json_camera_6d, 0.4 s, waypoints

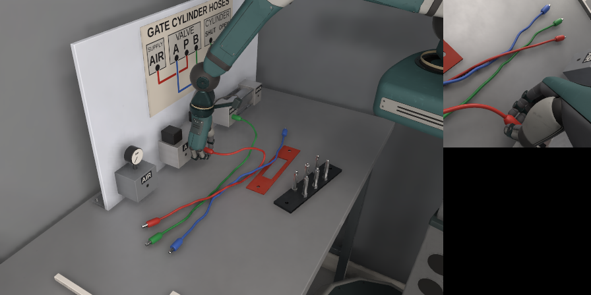R -38 6 1161, 22 39 89, -48 84 -25, 11, tips 15 36 123, 21 61 125, 4 62 125. Base. Camera 713, 0 -83 -55
{"arm": {"position": [-0.038, 0.006, 1.161], "rotation": [0.850, 0.371, -0.373, -0.478, 0.841, -0.254], "gripper": 0.011, "thumb": [0.015, 0.036, 0.123], "index": [0.021, 0.061, 0.125], "middle": [0.004, 0.062, 0.125]}, "base": [0.000, 0.000, 0.000]}

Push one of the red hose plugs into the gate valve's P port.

{"arm": {"position": [-0.043, 0.000, 1.168], "rotation": [0.848, 0.362, -0.387, -0.473, 0.846, -0.245], "gripper": 0.000, "thumb": [0.018, 0.061, 0.112], "index": [0.020, 0.045, 0.118], "middle": [0.004, 0.052, 0.121]}, "base": [0.000, 0.000, 0.000]}
